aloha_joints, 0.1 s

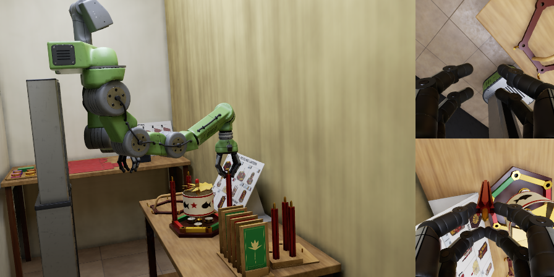R joints -26 26 40 46 120 147 -25, 564 41 245, 0 -1 -100, -99 15 0, 17, tips 19 -15 146, 18 17 146, -18 5 146, -18 -6 145. L joints 70 -17 79 46 127 139 -168, 223 592 200, -1 0 -100, 71 -71 0, 30, tips 18 23 147, 18 -23 147, -18 -23 147, -18 23 147. Torso joints 755. Base. Camera -19 -1559 642, 30 94 -14, 95 -31 -6
[1.224, -0.291, 1.373, 0.803, 2.215, 2.419, -2.936, 0.24, 0.018, 0.023, 0.147, 0.018, -0.023, 0.147, -0.018, -0.023, 0.147, -0.018, 0.023, 0.147, -0.460, 0.455, 0.702, 0.802, 2.092, 2.573, -0.431, 0.13, 0.019, -0.015, 0.146, 0.018, 0.017, 0.146, -0.018, 0.005, 0.146, -0.018, -0.006, 0.145, 0.755, 0.000, 0.000, 0.000]

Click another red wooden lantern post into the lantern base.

[1.224, -0.290, 1.373, 0.803, 2.215, 2.420, -2.937, 0.24, 0.018, 0.023, 0.147, 0.018, -0.023, 0.146, -0.018, -0.023, 0.146, -0.018, 0.023, 0.146, -0.542, 0.585, 0.542, 0.809, 2.151, 2.506, -0.198, 0.02, 0.019, -0.001, 0.141, 0.018, -0.004, 0.137, -0.018, -0.015, 0.135, -0.018, 0.013, 0.136, 0.755, 0.000, 0.000, 0.000]
